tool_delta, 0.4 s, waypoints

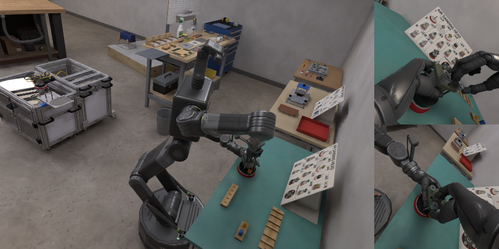R 486 893 1032, 0 100 0, 53 0 85, 26, tips 15 26 125, 24 67 125, 6 67 125, -10 40 66, -21 39 59. L 515 944 1058, 13 9 -99, -99 -1 -13, 52, tips 7 -15 127, 28 -85 128, 2 -78 132, -13 -118 118, -30 -109 99. Base. Camera 1840, 8 56 82, 99 -14 0

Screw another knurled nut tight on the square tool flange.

R500500500500500500489t500506500i500495500m500495500r500500500l501500499 L500501500500500501485t502468496i498518500m501512497r500500500l499499499 B500500500
